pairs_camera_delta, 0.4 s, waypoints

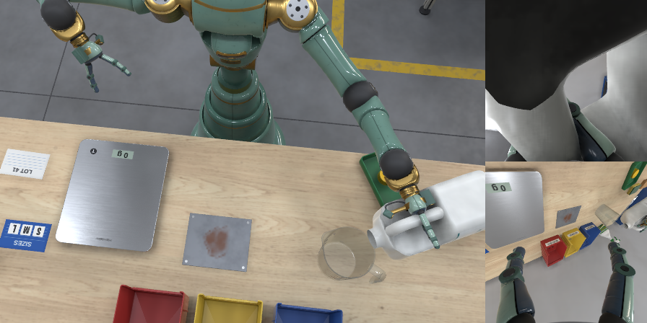R -298 -183 973, 49 73 48, 86 -31 -41, 83, tips 0 -50 96, 0 49 97. L 378 159 849, 30 88 -36, 31 27 91, 0, tips 0 -16 94, 0 -19 104. Camera 2046, 0 -35 -94

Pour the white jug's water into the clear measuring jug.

R: position x=+0 y=+0 z=+0 rotation rx=+0.0 ry=+0.1 rz=+0.0 | L: position x=-10 y=+4 z=-5 rotation rx=+2.4 ry=+6.8 rz=-1.2 thumb thumb_x=+0 thumb_y=-25 thumb_z=-28 index index_x=+0 index_y=+42 index_z=-17
